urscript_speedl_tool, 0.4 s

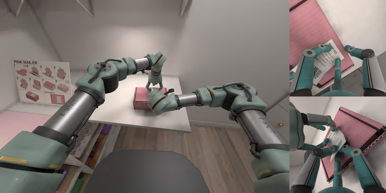R 62 417 472, 1 55 83, 0 83 -55, 0, tips 0 -8 146, 5 4 146, -6 3 147. L 65 418 564, 1 95 31, 4 -31 95, 40, tips 0 28 147, 25 -14 146, -25 -13 146. Base. Camera 517, 0 67 75, 100 0 0

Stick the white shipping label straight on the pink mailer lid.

speedl(in_tool([0.000, 0.000, 0.000, 0.00, 0.00, 0.00]), a=5) # right
rq_move(243) # right
set_thumb([0.000, -0.028, 0.007]) # right
set_index([0.028, 0.018, 0.010]) # right
set_middle([-0.034, 0.020, 0.012]) # right
speedl(in_tool([0.000, 0.000, 0.000, 0.00, 0.00, 0.00]), a=5) # left
rq_move(181) # left
set_thumb([0.000, 0.000, 0.000]) # left
set_index([-0.001, -0.003, 0.001]) # left
set_middle([0.001, -0.003, 0.003]) # left
set_base([0.000, 0.000, 0.000])
